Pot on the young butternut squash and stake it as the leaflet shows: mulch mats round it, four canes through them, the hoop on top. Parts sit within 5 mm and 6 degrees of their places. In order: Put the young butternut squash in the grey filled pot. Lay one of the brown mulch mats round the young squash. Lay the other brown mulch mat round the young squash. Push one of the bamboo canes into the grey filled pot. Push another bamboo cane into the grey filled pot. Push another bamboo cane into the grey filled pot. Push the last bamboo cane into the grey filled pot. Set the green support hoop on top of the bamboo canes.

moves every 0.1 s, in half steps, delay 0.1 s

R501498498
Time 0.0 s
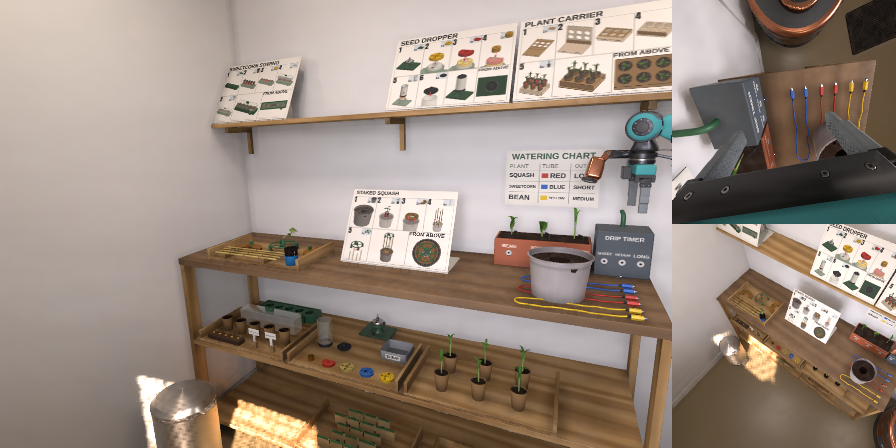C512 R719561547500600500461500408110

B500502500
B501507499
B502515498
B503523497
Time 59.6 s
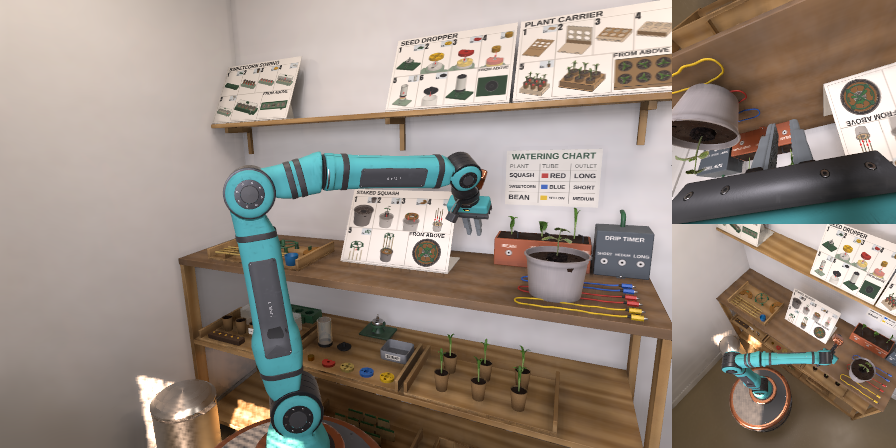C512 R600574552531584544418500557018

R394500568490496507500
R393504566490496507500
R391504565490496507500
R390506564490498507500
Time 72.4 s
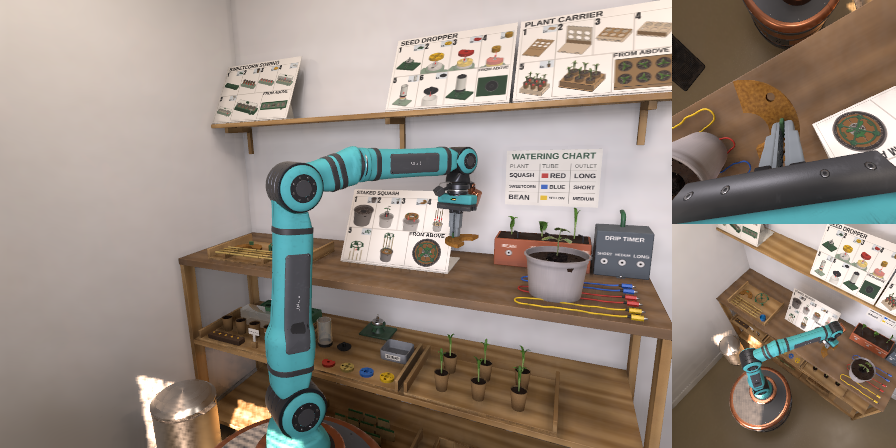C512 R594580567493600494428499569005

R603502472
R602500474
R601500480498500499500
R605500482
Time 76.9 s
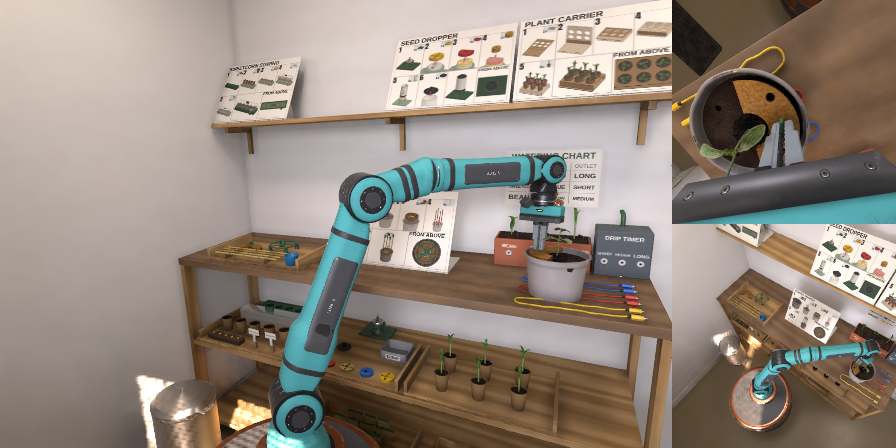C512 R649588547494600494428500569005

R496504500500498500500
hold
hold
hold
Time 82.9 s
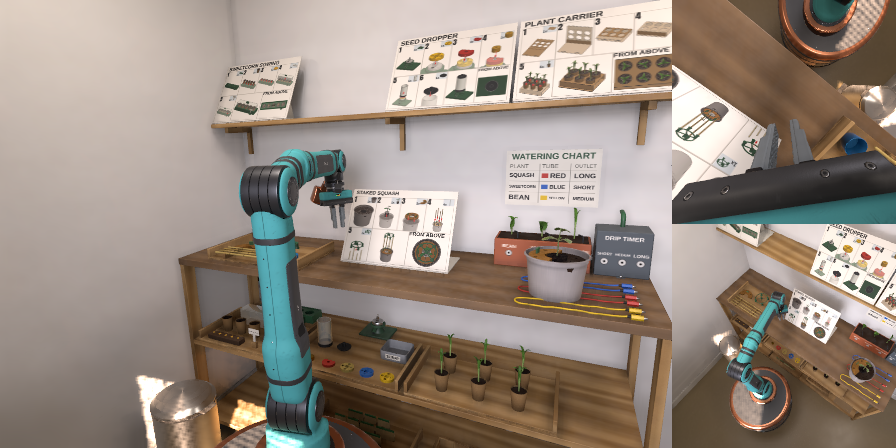C512 R499580618505599490407501463018

R392504559500474500500
R397510563499476502500
R402512570499478502500
R407512574501478503500
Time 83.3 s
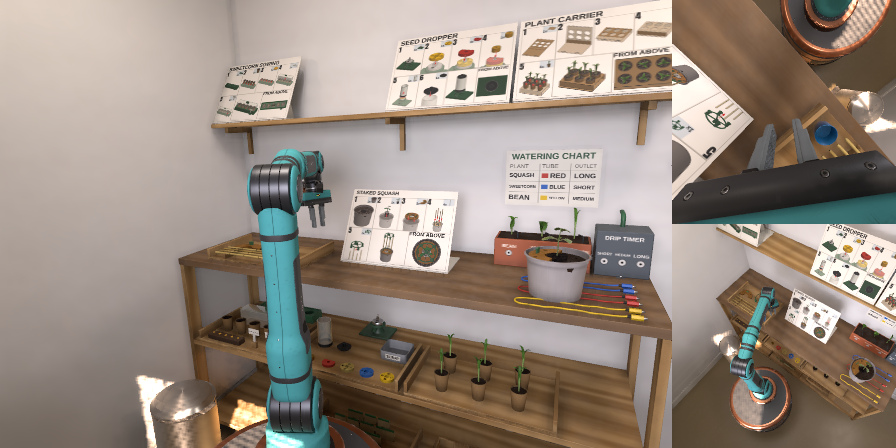C512 R481581629507599491414501449024

R408512577501478503505
R409512580502478501500
R412516583500478500500
R416518585500478500500
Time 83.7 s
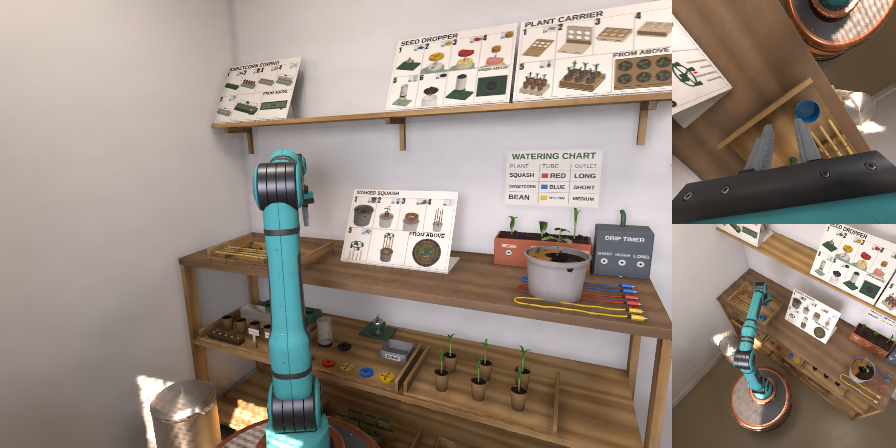C512 R465583642508599492422501438029

R417522586500478500500
R417522586500478500500
R417524587500478500505
R417522587499478502500
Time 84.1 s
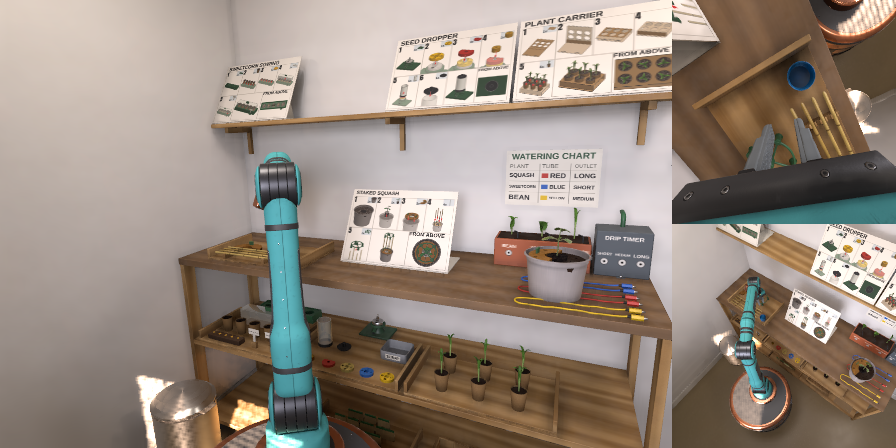C512 R450587657509599492431501428029

R417522587501478503500
R416524585501480503500
R414526584502480501500
R416526583500478500500
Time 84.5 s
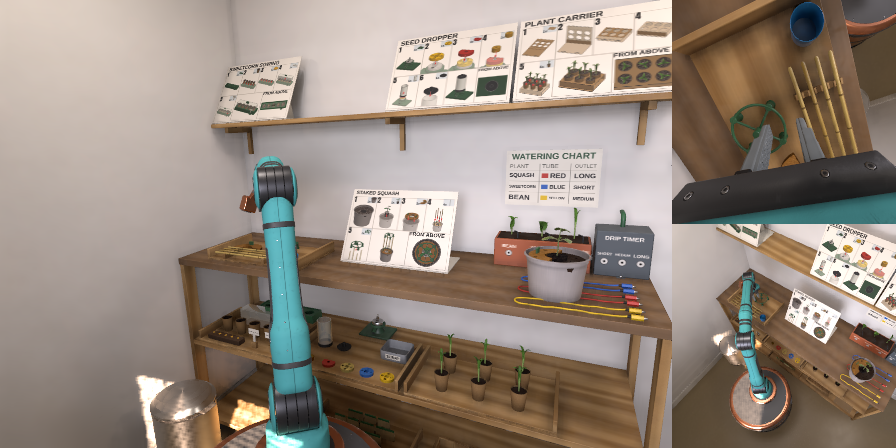C512 R435592673510599493441500419034

R420526585500478500500
R420526585500478500500
R418528584500480500500
R421526578500480500500
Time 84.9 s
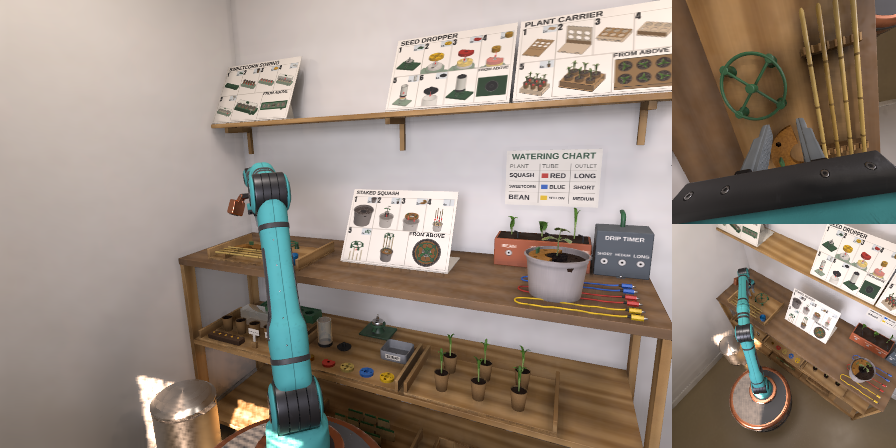C512 R421597688511599494452500412034

R428524571500482500500
R441516557502484501500
R454510543502488501500
R473504525
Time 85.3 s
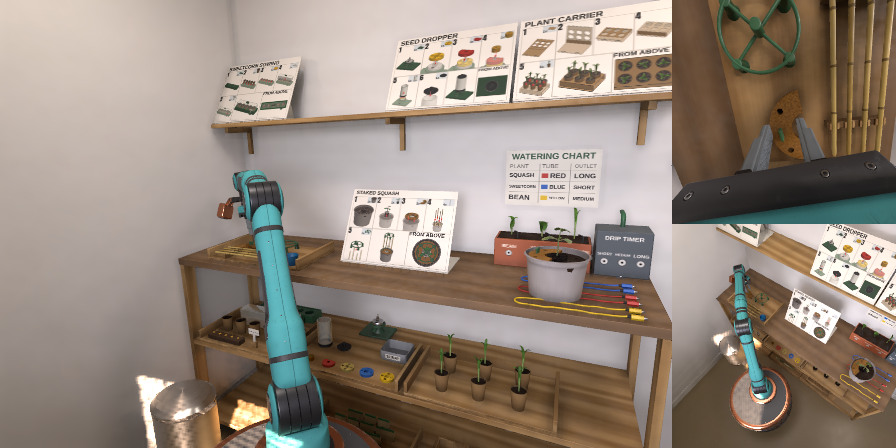C512 R407602701512599495462500407034

hold
R497498501
hold
hold
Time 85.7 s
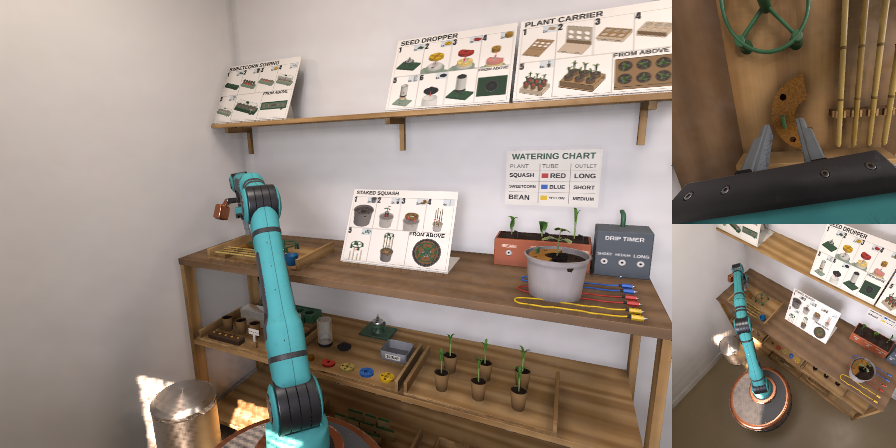C512 R404602705512599496465500406034

hold
hold
R503496497
R504496495
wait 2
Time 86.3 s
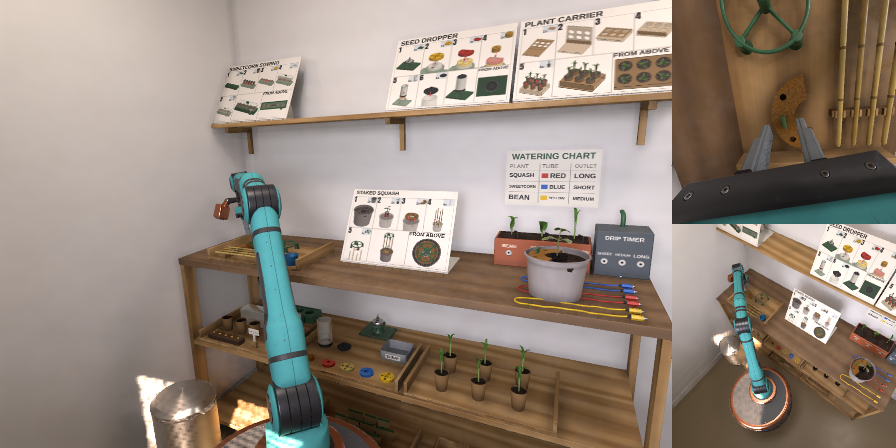C512 R404602705512599496465500406034

hold
R499502497
R496508498500500500494
R495518498
R494526499
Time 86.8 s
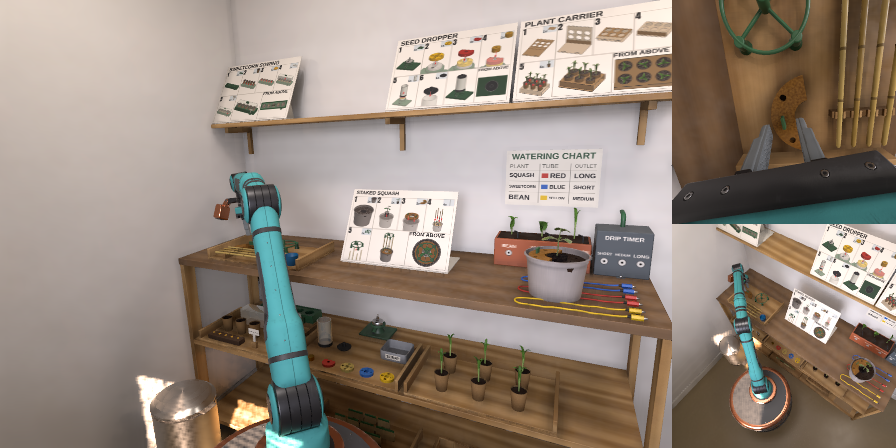C512 R404603704512599496465500406028

R496532500
R497536503500498500494
R497536501
R496534500
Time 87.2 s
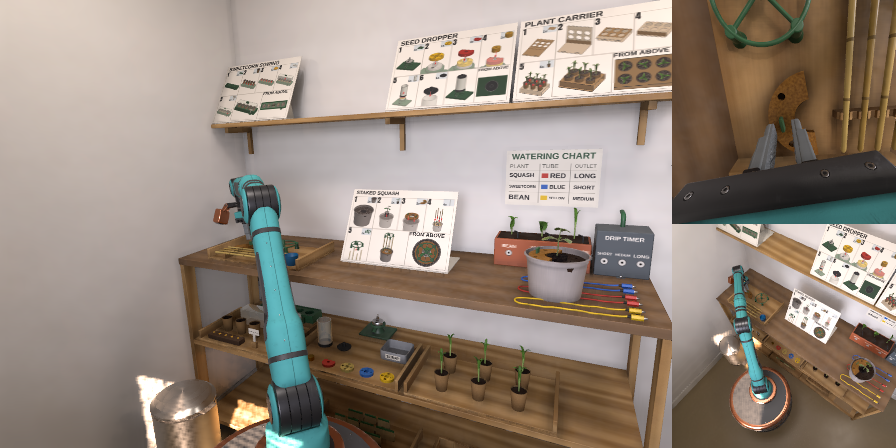C512 R403609705512599496465500406022

R495526498
R496518500
R497508501
R500504500500500500503
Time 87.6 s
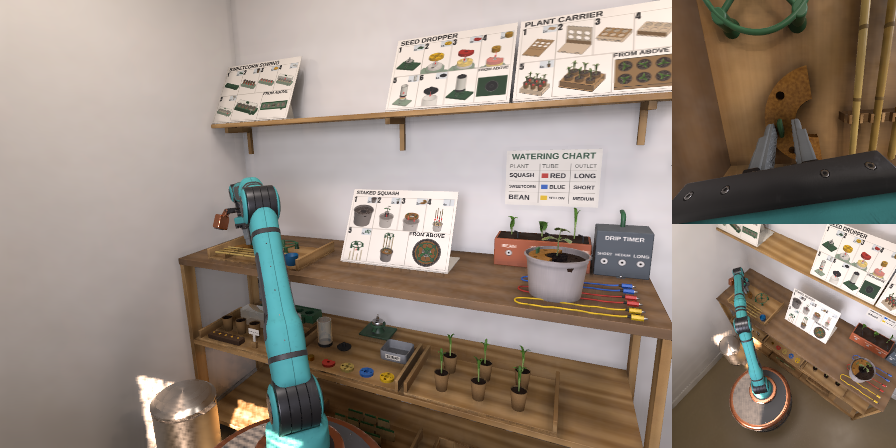C512 R402614705512599496466500406022

hold
R502498496500500500495
hold
hold
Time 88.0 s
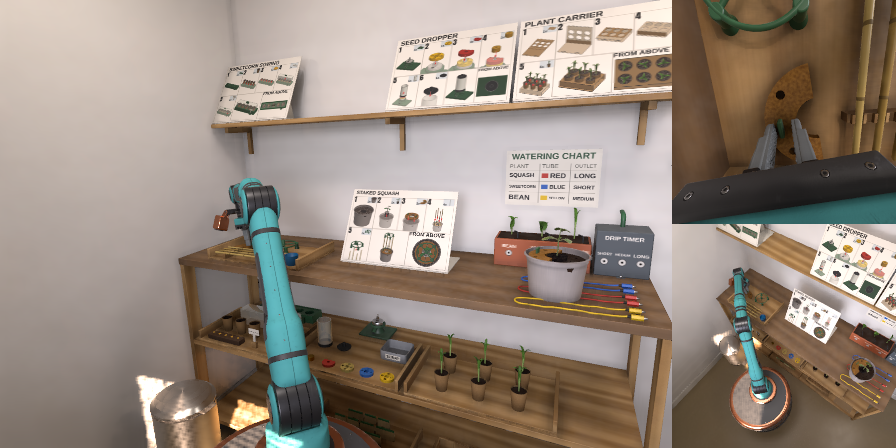C512 R402615706512599496466500406020

R499496497
hold
hold
R501496498
R501496498500500500494
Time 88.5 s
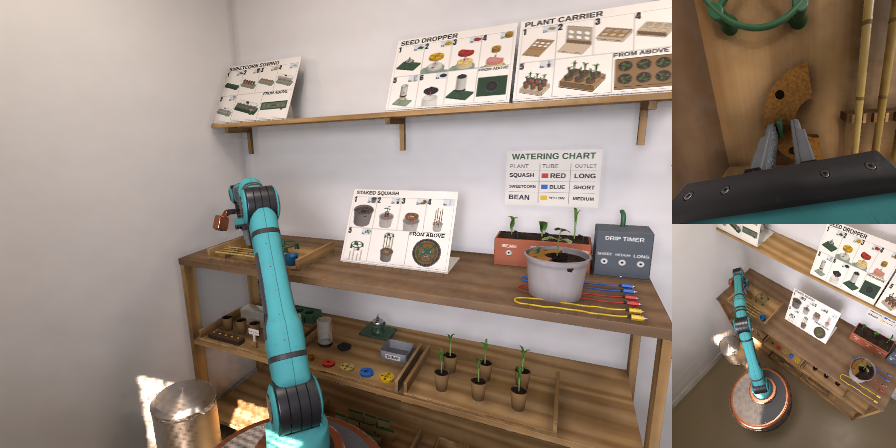C512 R402615706512599496466500406020

R499496502
R498496504
R498496504
hold
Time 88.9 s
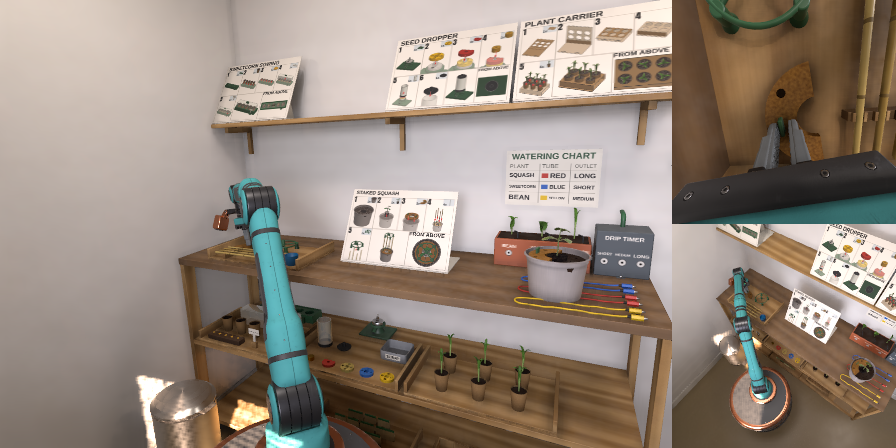C512 R401615706512599496466500406014

hold
R501496498500500500503
hold
R501496498500500500495
hold
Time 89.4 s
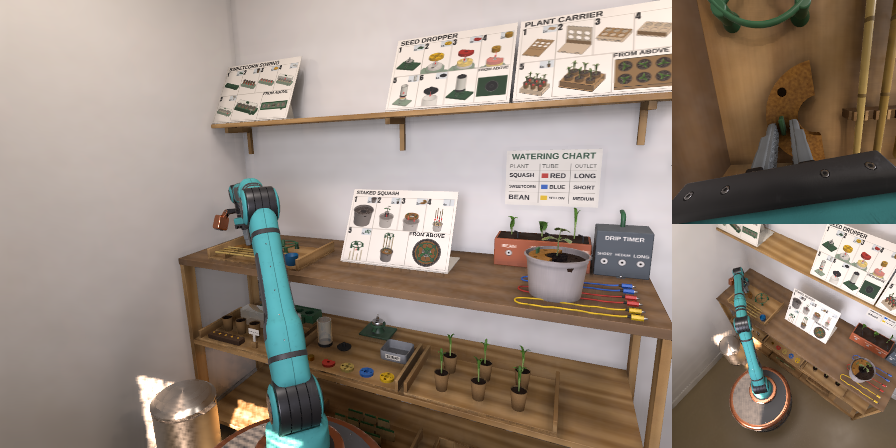C512 R401615707512599495466500406017

hold
R501496498502500501496
hold
R501496498500500500497
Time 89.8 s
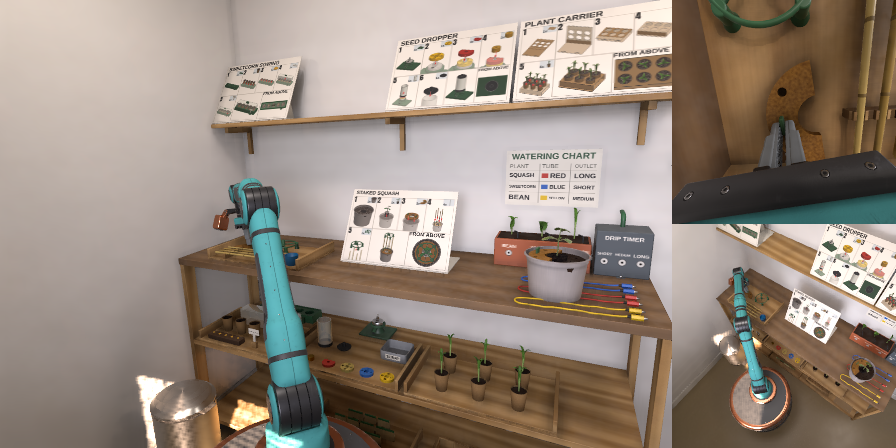C512 R401615707512599496466500406007

hold
hold
hold
hold
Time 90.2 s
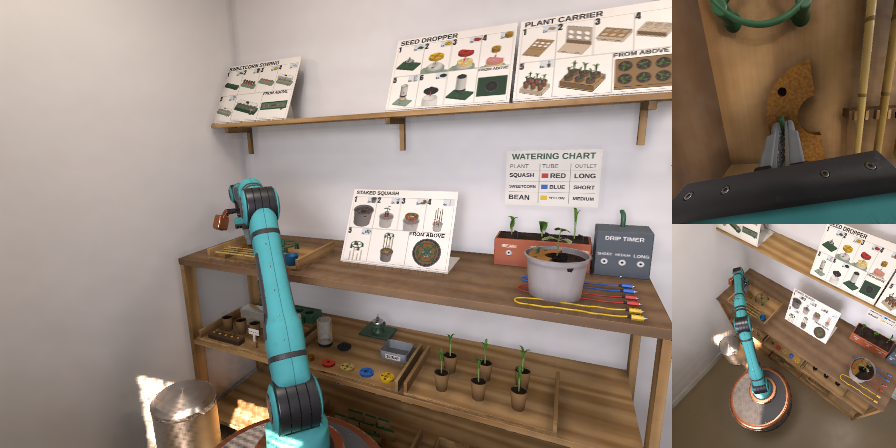C512 R401615707512599495466500406005

R502498496500500500504
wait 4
R499486497
R499474497
R502458496
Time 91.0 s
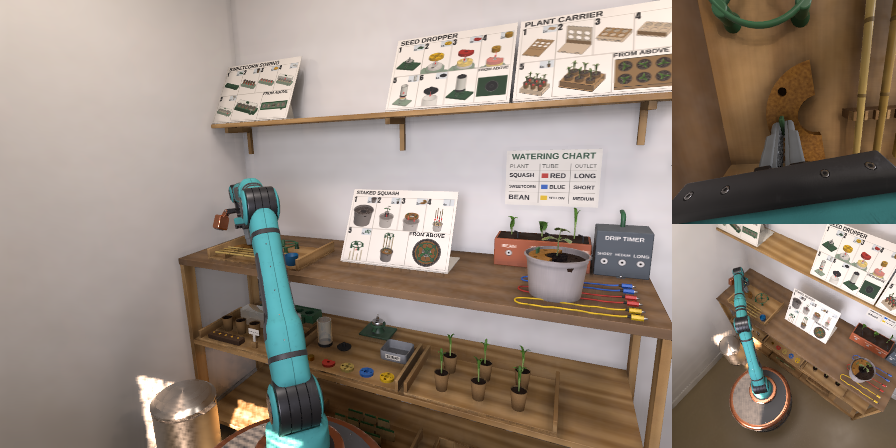C512 R401614707512599495466500406005

R502450495
R504444495
R502446495
R502452495
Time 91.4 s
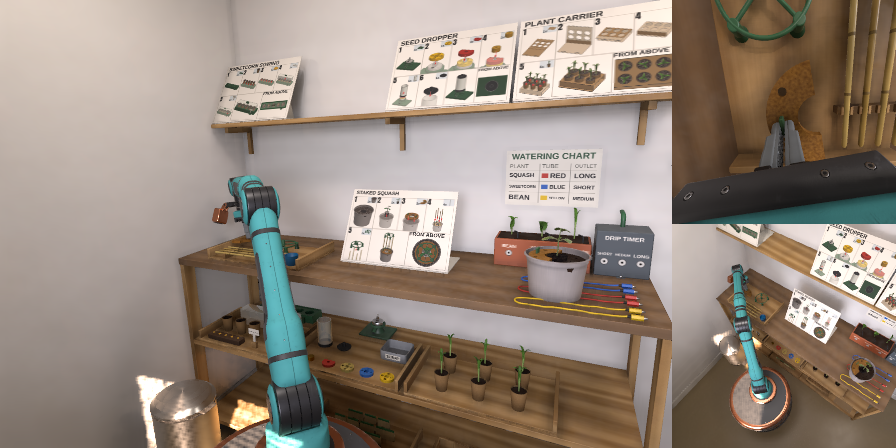C512 R402606706512599495466500406005

R502458495
R502472495
hold
hold
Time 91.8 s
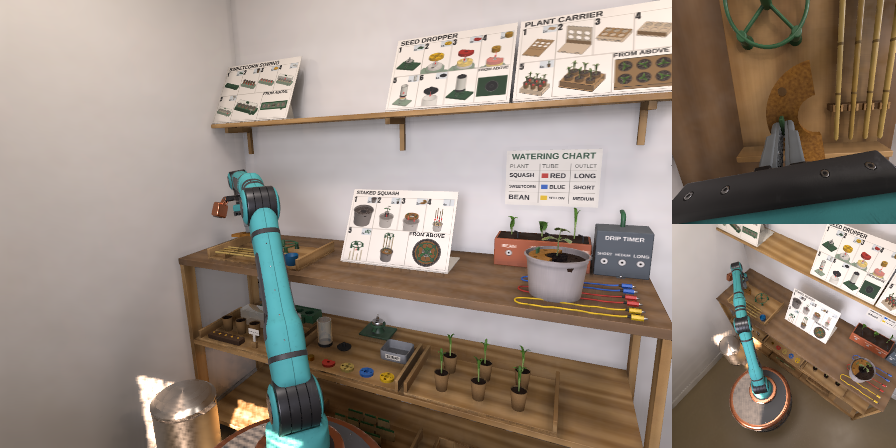C512 R402600706512599495466500406005

hold
R511488481502504501500
R522478462502508501500
R538462440502512501500
R547452425500514500500
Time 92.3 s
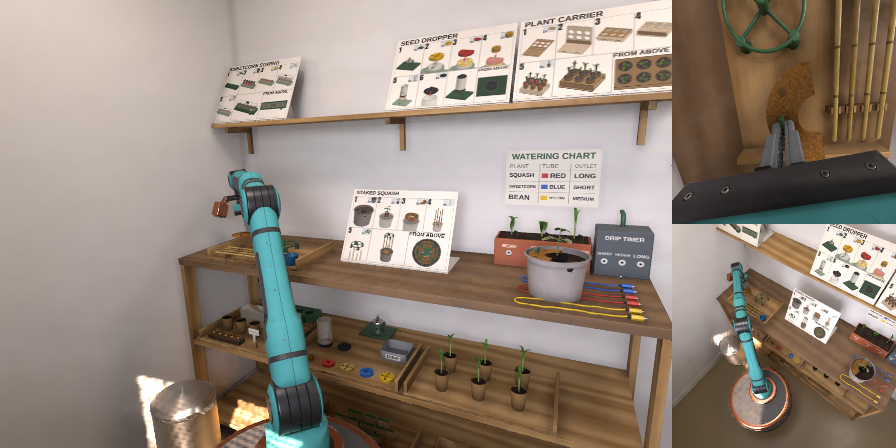C512 R403599704512599495464500407005

R557448414500518500500
R563448404500520500500
R574452400500522500500
R587458401500524500500
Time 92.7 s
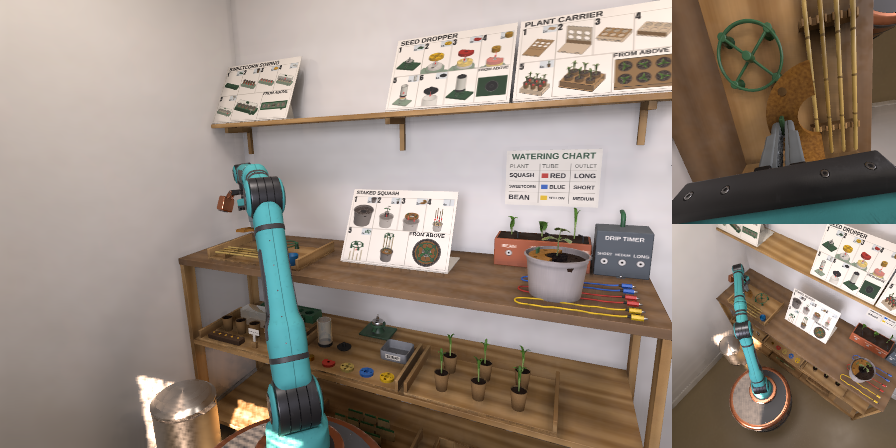C512 R412591690511599495455500411005

R600470409498524499500
R608478417498524499500
R612482421500524500500
R612482423500526500500
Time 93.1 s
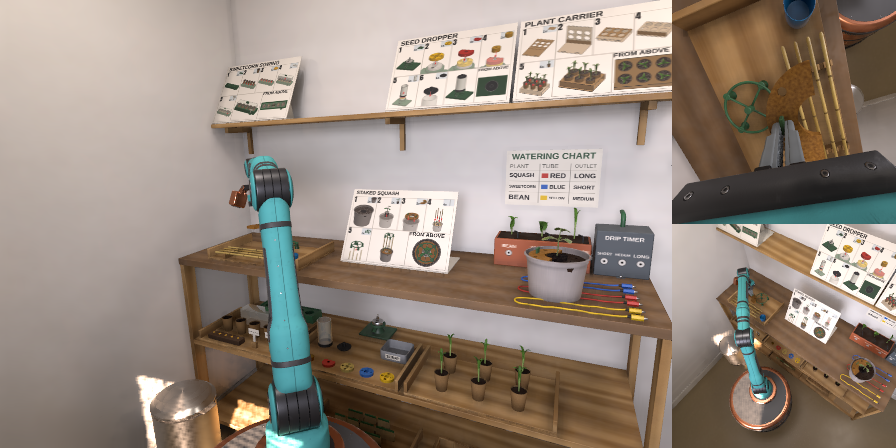C512 R429586674510599493443500418005

R612480421500526500500
R615480425500526500500
R618480424501524498500
R620478425501524498500
